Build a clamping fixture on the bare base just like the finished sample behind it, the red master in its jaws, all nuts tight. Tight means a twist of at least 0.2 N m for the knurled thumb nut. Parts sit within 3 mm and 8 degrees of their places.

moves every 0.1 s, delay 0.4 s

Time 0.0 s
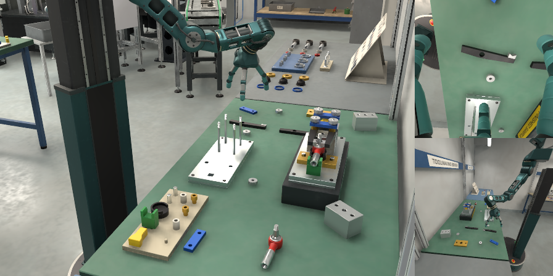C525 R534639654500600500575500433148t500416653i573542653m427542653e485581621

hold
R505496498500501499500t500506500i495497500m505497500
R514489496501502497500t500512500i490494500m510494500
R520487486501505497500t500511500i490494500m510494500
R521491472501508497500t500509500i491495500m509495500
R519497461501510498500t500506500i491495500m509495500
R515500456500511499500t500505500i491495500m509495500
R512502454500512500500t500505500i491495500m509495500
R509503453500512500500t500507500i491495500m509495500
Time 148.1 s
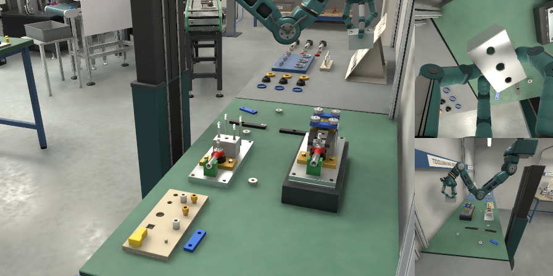C525 R620579624510600500404509472036t500488644i547527652m488507647e558576622

B434505422
B434505423
B436505426
B439504428
B444504435
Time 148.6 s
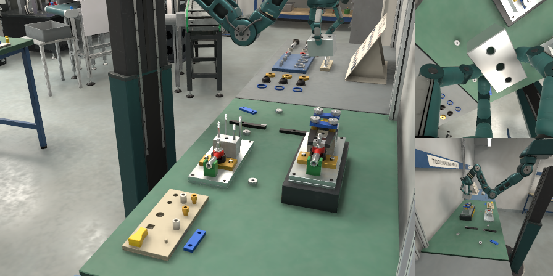C525 R583579604509600497400510500036t500488644i547527652m488507647e523576620

B449503441
B456503450
R502499500 B464502459
B473501469
B482501480
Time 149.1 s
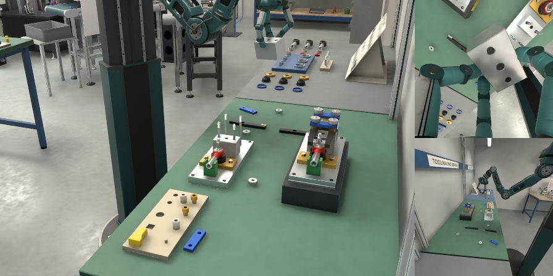C525 R542579597509599495405510528036t500488644i547527652m488507647e491576628

B491501490
R502499499
hold
hold
hold
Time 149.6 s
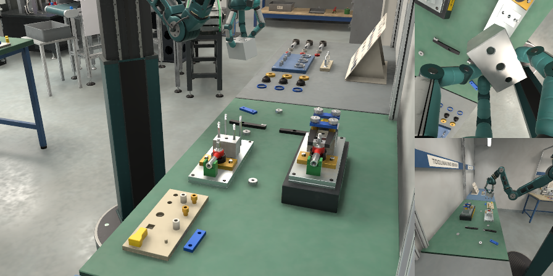C525 R529578598508599494407510536036t500488644i547527652m488507647e479576634

hold
hold
hold
hold
R498511501499498501500
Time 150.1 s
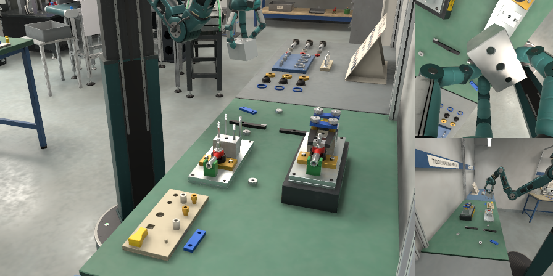C525 R530579597508600494407510536036t500488644i547527652m488507647e480576634

R495524502499495502500
R492536504499490504500
R492541504498486506500
R492543504498484507500
R493541503498483506500
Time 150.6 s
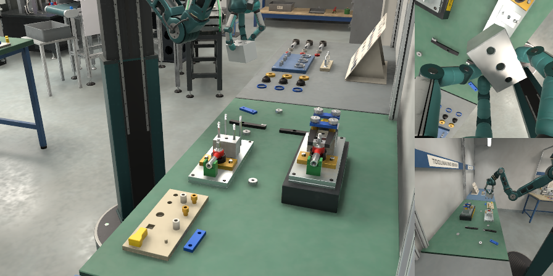C525 R529586598506600493405508531036t500488644i547527652m488507647e477579636

R494541503499483506500
R494541503499484507500
R493541504499486506500
R494540504499488505500
R495531502500492503500
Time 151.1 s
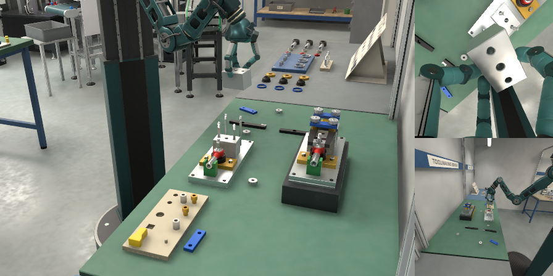C525 R525608599497600491400498504036t500488644i547527652m488507647e469587642

R498518501500496502500
R499506501
hold
R500498501
hold
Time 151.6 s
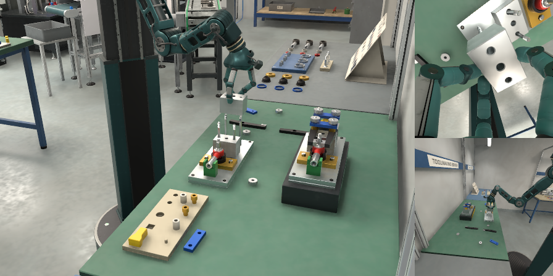C525 R522627600491599490402490485036t500488644i547527652m488507647e465591646

hold
R499501501499499498500
R498504501498499497500
R498506501498500498500
R499506500
hold
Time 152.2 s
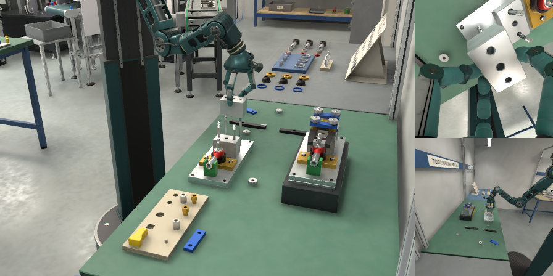C525 R523628600492599490402491484036t500488644i547527652m488507647e464592646

hold
R500498500
hold
hold
hold
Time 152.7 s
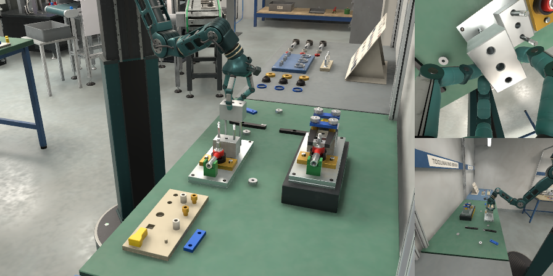C525 R522631600494599488402492485036t500488644i547527652m488507647e462593648

R499498501
hold
R500498501
R500498501
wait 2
R500507501
R500516501
R499521501
R499522500
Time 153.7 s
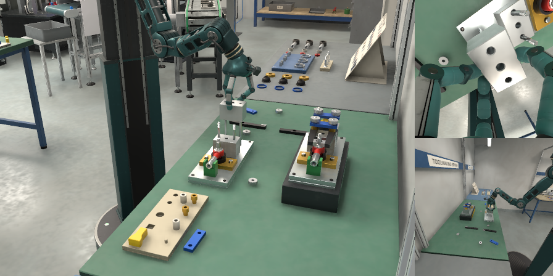C525 R522631601494599488402492485036t500488644i547527652m488507647e462593648

R499523500
R500522500
R500522501
R499522501
R499519501
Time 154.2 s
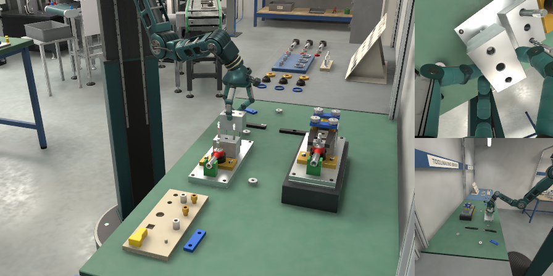C525 R522643601494599488402492485036t500488644i547527652m489507647e461594649

R500515501
R500508501
hold
hold
R499501500t500508495m523487481
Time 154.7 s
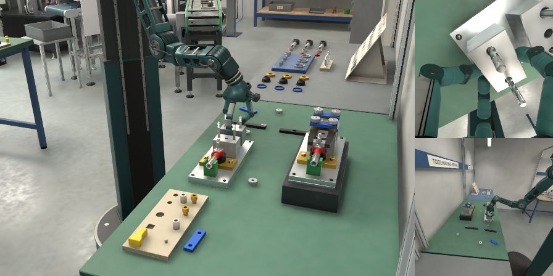C525 R522656601494599488402492485036t500489644i547527652m489507647e460595650

R499501500500500500500t500496501i460477487m511494492
Rt500473508i483490498m484509504
Rt500458508i501500500m464521505
Rt500460506i504502500m460523505
Rt500477501i506503500m470517501
Rt500492500i504502500m489507500
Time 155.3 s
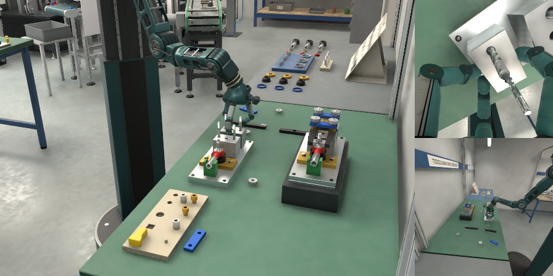C525 R522656600494599488401492485042t500481647i547527653m487508647e460594650

Ri501501500m498501500
R500499500m502499500
R500493499
R500487500i499500500
R500484500
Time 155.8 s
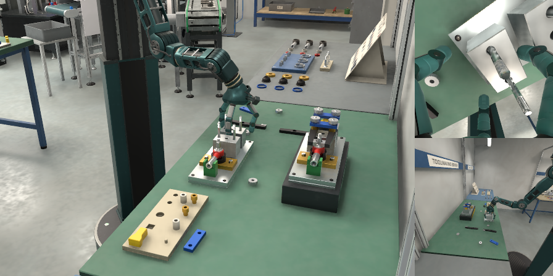C525 R522656601494599488402492485100t500443653i551529653m449530652e460595650

R500486501
R500491500
hold
hold
hold
